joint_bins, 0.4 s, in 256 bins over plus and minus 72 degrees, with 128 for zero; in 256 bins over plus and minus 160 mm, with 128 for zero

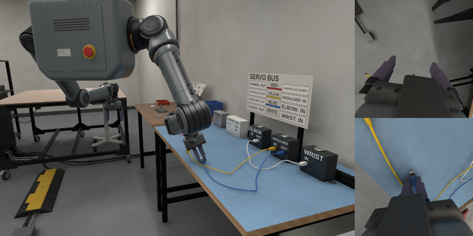R joints -33 29 -17 118 56 -81 -46, 226 -399 819, 6 -38 -93, 33 -87 37, 16. L joints 33 0 0 64 -2 -97 3, 611 237 901, 0 0 -100, 0 -100 0, 94. Torso joints 523. Base. Camera -817 -509 1263, 95 21 -23, 21 -98 -1

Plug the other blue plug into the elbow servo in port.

131 79 177 129 92 125 94 34 128 128 128 128 128 128 128 255 128 128 128 128
